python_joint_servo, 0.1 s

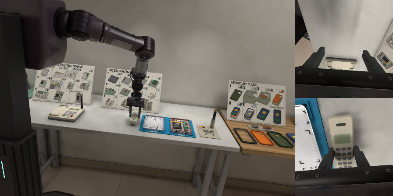R joints 66 58 -106 75 -52 -4 104, 446 -402 819, 0 0 -100, -7 100 0, 46. L joints 59 83 -92 113 -52 0 31, 347 306 922, 3 -31 -95, 99 11 0, 90. Torso joints 859. Base. Camera -756 -646 1400, 93 13 -34, 18 -98 9
right.servo_j([1.147, 1.005, -1.845, 1.315, -0.901, -0.070, 1.819])
right.gripper.move(0.046)
left.servo_j([1.033, 1.449, -1.599, 1.976, -0.899, 0.000, 0.542])
left.gripper.move(0.090)
torso.move(0.859)
base.move(0.000, 0.000, 0.000)

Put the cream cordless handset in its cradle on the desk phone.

right.servo_j([1.224, 1.042, -1.889, 1.398, -0.933, -0.074, 1.783])
right.gripper.move(0.040)
left.servo_j([1.036, 1.452, -1.597, 1.980, -0.903, 0.001, 0.544])
torso.move(0.857)
